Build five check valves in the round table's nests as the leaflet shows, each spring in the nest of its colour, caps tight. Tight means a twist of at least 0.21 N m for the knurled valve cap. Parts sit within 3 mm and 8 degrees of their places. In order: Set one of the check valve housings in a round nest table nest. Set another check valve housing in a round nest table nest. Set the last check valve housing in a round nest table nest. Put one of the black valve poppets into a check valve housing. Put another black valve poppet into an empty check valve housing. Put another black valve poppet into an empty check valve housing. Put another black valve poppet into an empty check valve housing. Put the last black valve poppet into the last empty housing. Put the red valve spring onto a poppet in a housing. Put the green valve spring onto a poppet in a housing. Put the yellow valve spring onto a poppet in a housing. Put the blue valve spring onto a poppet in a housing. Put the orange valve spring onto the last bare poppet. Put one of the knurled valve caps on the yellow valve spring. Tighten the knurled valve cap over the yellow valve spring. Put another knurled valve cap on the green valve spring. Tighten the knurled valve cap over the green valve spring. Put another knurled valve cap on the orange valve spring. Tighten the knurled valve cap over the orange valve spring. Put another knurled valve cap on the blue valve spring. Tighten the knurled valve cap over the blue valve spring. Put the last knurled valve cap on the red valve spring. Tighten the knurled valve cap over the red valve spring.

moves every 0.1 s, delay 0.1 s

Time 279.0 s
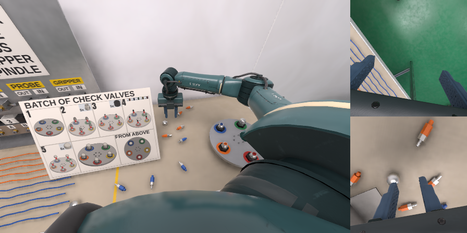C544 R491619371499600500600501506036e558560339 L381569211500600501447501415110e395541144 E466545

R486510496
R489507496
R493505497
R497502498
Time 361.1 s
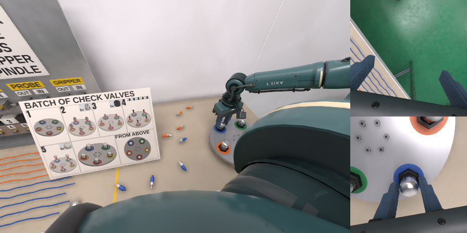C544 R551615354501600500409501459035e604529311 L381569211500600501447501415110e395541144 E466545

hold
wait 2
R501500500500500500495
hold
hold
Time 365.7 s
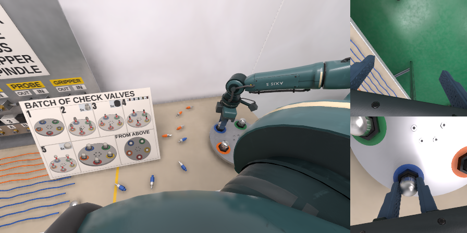C544 R552612352500600502484502401027e605526309 L381566210500600501447501415110e395538143 E466545

R500500500500500500500
hold
hold
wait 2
R500500500500500500515
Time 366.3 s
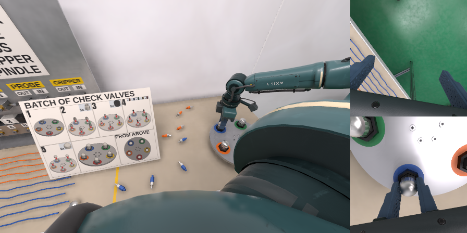C544 R551615354500600502483502401027e604529311 L381569211500600501447501415110e395541144 E466545

R500500500500500500508
hold
hold
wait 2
R501500500500488500500
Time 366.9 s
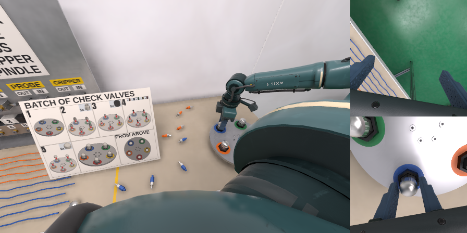C544 R551615354500600502483502401035e604529311 L381569211500600501447501415110e395541144 E466545

R501500500500467500500
R500500500500453500500
R499500500500449500500
R500500500500448500500
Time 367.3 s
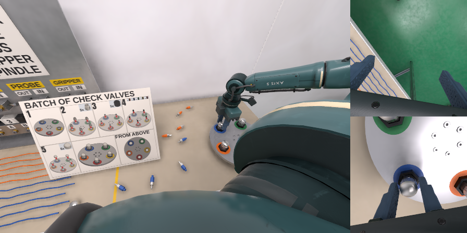C544 R551615354499600502534502406035e604529311 L381569211500600501447501415110e395541144 E466545

R500500501500448500500
R500500501501448500500
R500500500501448500500
R500500499500449500500
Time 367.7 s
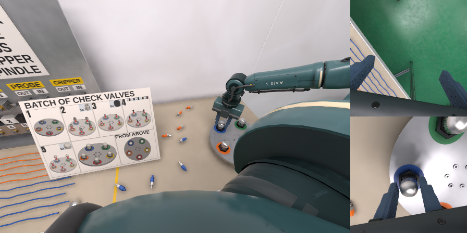C544 R551615354498600501586502449035e604529311 L381569211500600501447501415110e395541144 E466545

R500500500500449500500
R500500500501448500500
R500500500501448500500
R500500500500448500500
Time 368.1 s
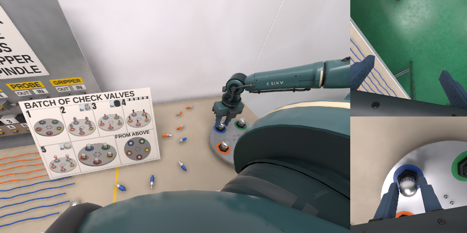C544 R551615354498600500594502533035e604529311 L381569211500600501447501415110e395541144 E466545

R500500500500449500500
R500500500500448500500
R500500500500448500500
R500500500500448500500
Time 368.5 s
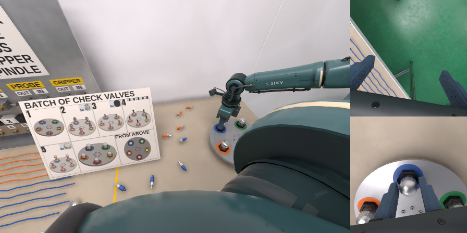C544 R551615354498600499553502585035e604529311 L381569211500600501447501415110e395541144 E466545

R500500500501448500500
R500500500501448500500
R500500500500449500500
R500500500500448500500
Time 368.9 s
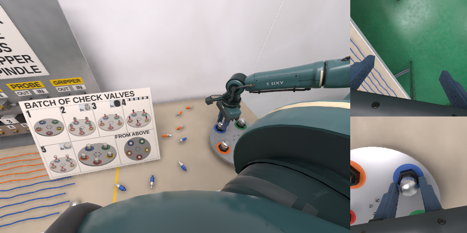C544 R551615354500600499469501595035e604528312 L381569211500600501447501415110e395541144 E466545

R500500500500448500500
R500500500500448500500
R500500500500449500500
R500500500500448500500
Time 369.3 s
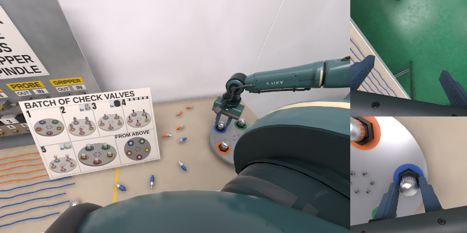C544 R551615354501600499411501546035e604528312 L381569211500600501447501415110e395541144 E466545

R500500500501448500500
R500500500501449500500
R500500500500449499500
R500500500500459499500
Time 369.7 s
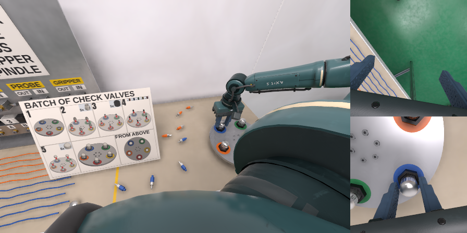C544 R551615354501600500402501480035e604528312 L381569211500600501447501415110e395541144 E466545

R500500500500480500500
hold
hold
R500500500500501500488
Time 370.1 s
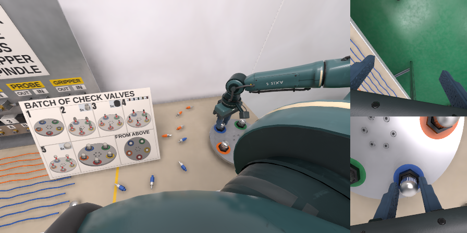C544 R551615354501600501416501445035e604528312 L381569211500600501447501415110e395541144 E466545

hold
hold
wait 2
R500500501500500500494
hold
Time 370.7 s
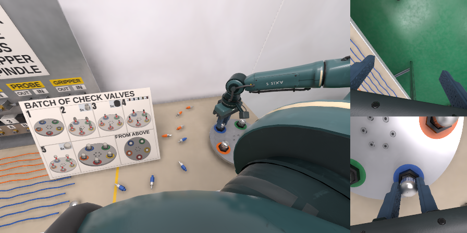C544 R551615354501600501416501446027e604528312 L381569211500600501447501415110e395541144 E466545

hold
R500500500500507500500
R500501500500520500500
R500502500500529500500
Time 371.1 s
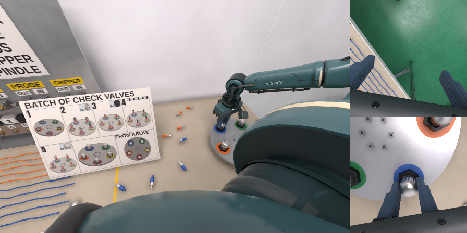C544 R551615354501600500412501453027e604529312 L381569211500600501447501415110e395541144 E466545

R500503500500531500500
R501503501500532500500
R501503501500532500500
R501503501500532500500
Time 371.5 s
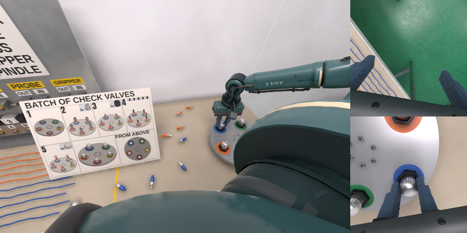C544 R552612352501600500400501498027e605525310 L381566210500600501447501415110e395538143 E466545

R501502501500532500500
R501502501500532500500
R501502500500532500500
R501503500500532500500
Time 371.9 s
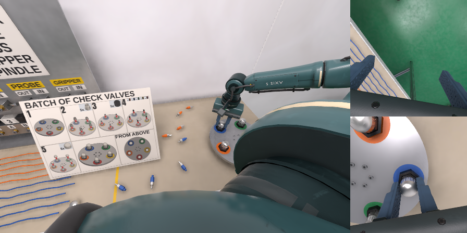C544 R551615354501600499408501538027e604529312 L381570211500600501447501415110e395541145 E466545

R501502501500532500500
R501502501500532500500
R501502500500532500500
R501503500500532500500
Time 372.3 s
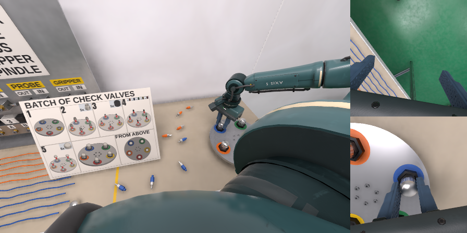C544 R551615354500600498441501580027e604529312 L381570211500600501447501415110e395541145 E466545

R501502500500532500500
R501502500500532500500
R501503500500532500500
R501503500500531500500
